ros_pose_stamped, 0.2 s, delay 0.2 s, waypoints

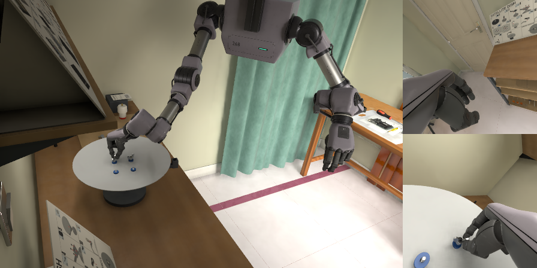R 616 -324 160, 2 -9 -100, -13 -99 9, 0, tips 14 38 124, 21 53 126, 5 45 62, -12 43 56, -28 40 50. L 461 419 307, 0 0 -100, -98 -20 0, 23, tips 15 -28 124, 22 -66 125, 5 -65 125, -11 -40 66, -27 -38 60. Base. Camera 1393 340 857, -80 -32 -50, -42 90 9
right_pose: {position: {x: 0.6160, y: -0.3245, z: 0.1602}, orientation: {x: 0.997, y: -0.066, z: 0.015, w: 0.046}}
right_gripper: {position: 0.0000}
right_thumb: {thumb_x: 0.0141, thumb_y: 0.0379, thumb_z: 0.1243}
right_index: {index_x: 0.0209, index_y: 0.0525, index_z: 0.1259}
right_middle: {middle_x: 0.0050, middle_y: 0.0454, middle_z: 0.0623}
right_ring: {ring_x: -0.0118, ring_y: 0.0431, ring_z: 0.0556}
right_little: {little_x: -0.0278, little_y: 0.0403, little_z: 0.0503}
left_pose: {position: {x: 0.4614, y: 0.4193, z: 0.3072}, orientation: {x: -0.773, y: 0.634, z: 0.000, w: 0.001}}
left_gripper: {position: 0.0230}
left_thumb: {thumb_x: 0.0152, thumb_y: -0.0279, thumb_z: 0.1238}
left_index: {index_x: 0.0222, index_y: -0.0662, index_z: 0.1251}
left_middle: {middle_x: 0.0050, middle_y: -0.0655, middle_z: 0.1252}
left_ring: {ring_x: -0.0113, ring_y: -0.0399, ring_z: 0.0659}
left_little: {little_x: -0.0270, little_y: -0.0376, little_z: 0.0596}
base: {forward: 0.0000, left: 0.0000, turn_left: 0.000}

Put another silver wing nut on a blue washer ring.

right_pose: {position: {x: 0.6160, y: -0.3245, z: 0.1601}, orientation: {x: 0.997, y: -0.067, z: 0.015, w: 0.046}}
right_gripper: {position: 0.0100}
right_thumb: {thumb_x: 0.0156, thumb_y: 0.0282, thumb_z: 0.1244}
right_index: {index_x: 0.0219, index_y: 0.0632, index_z: 0.1260}
right_middle: {middle_x: 0.0050, middle_y: 0.0434, middle_z: 0.0694}
right_ring: {ring_x: -0.0118, ring_y: 0.0421, ring_z: 0.0606}
right_little: {little_x: -0.0278, little_y: 0.0393, little_z: 0.0553}
left_pose: {position: {x: 0.4613, y: 0.4195, z: 0.3077}, orientation: {x: -0.776, y: 0.631, z: -0.001, w: 0.000}}
left_thumb: {thumb_x: 0.0152, thumb_y: -0.0280, thumb_z: 0.1242}
left_index: {index_x: 0.0222, index_y: -0.0660, index_z: 0.1251}
left_middle: {middle_x: 0.0050, middle_y: -0.0654, middle_z: 0.1252}
left_ring: {ring_x: -0.0115, ring_y: -0.0398, ring_z: 0.0657}
left_little: {little_x: -0.0271, little_y: -0.0378, little_z: 0.0600}
base: {forward: 0.0004, left: 0.0006, turn_left: -0.001}
